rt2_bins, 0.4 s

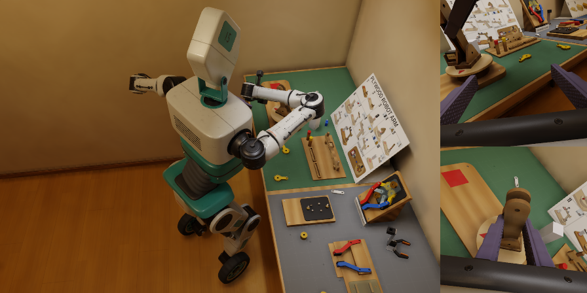R 490 31 157, 78 -5 -62, 16 -95 28, 31. L 324 121 80, 33 -93 -18, -94 -33 0, 128. Base. Camera -522 -830 1407, 37 51 -77, 77 -64 -5

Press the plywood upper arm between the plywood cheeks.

0 128 128 128 128 127 129 165 128 128 128 128 128 128 0 128 128 128
